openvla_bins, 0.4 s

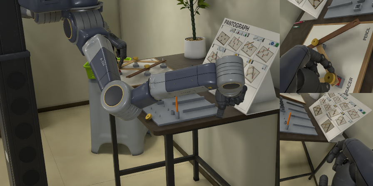R 232 52 1322, -2 80 59, 32 -56 77, 16, tips 18 25 107, 17 68 108, 6 43 74, -10 40 66, -22 39 60. L -98 -136 2125, 7 94 33, -93 -6 35, 3, tips 3 -34 124, 26 -59 126, 6 -44 70, -10 -42 62, -21 -40 56. Base. Camera 629, -6 -94 -33

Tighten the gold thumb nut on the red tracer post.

128 128 128 128 128 128 43 128 128 128 128 128 128 128 128 128 128 128 128 128 128 128 129 129 128 128 128 128 12 121 139 129 133 119 130 128 128 128 128 128 128 128 128 128 128 128 128
